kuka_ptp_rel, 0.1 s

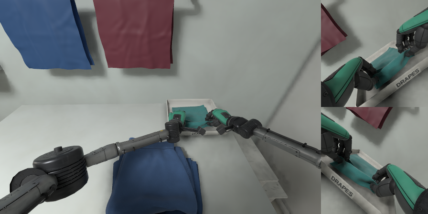R joints 64 43 -80 70 57 -8 22, 681 -183 27, 37 26 -89, 84 30 44, 0, tips 17 43 123, 22 58 125, 4 57 125, -12 51 120, -28 54 109. L joints 60 12 -77 69 -5 -47 83, 658 -45 27, 42 -15 -89, -90 5 -43, 0, tips 16 -44 122, 21 -58 126, 4 -53 125, -12 -49 121, -27 -51 109. Torso joints 265. Base. Head 6 31. Camera 134 9 532, 79 8 -61, 10 -100 -1

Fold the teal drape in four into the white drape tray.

L: PTP_REL {A1 -0.02, A2 0.02, A3 0.01, A4 -0.16, A5 -0.03, A6 0.19, A7 0.02}
